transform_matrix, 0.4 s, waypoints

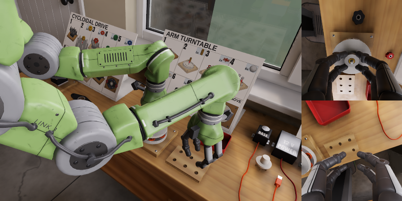R 404 -305 875, 0 0 -100, -26 -97 0, 26, tips 19 -21 147, 18 21 147, -18 21 146, -18 -21 147. L 434 -104 851, 0 0 -100, 100 9 0, 18, tips 19 17 146, 18 -17 146, -18 -17 146, -18 17 146. Base. Camera -8 -455 1389, 61 50 -62, 66 -75 4
right matrix: 0.967 -0.255 0.005 0.404 -0.255 -0.967 0.003 -0.305 0.004 -0.004 -1.000 0.875; gripper: 0.026; thumb: 0.019 -0.021 0.147; index: 0.018 0.021 0.147; middle: -0.018 0.021 0.146; ring: -0.018 -0.021 0.147
left matrix: -0.092 0.996 -0.005 0.434 0.996 0.092 0.002 -0.104 0.002 -0.005 -1.000 0.851; gripper: 0.018; thumb: 0.019 0.017 0.146; index: 0.018 -0.017 0.146; middle: -0.018 -0.017 0.146; ring: -0.018 0.017 0.146
base: 0.000 0.000 0.000

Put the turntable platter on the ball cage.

right middle: -0.018 0.020 0.146; ring: -0.018 -0.021 0.146
left matrix: -0.092 0.996 -0.004 0.435 0.996 0.092 0.001 -0.105 0.001 -0.004 -1.000 0.849; gripper: 0.003; thumb: 0.019 0.013 0.145; index: 0.018 -0.011 0.144; middle: -0.018 -0.011 0.144; ring: -0.018 0.011 0.144
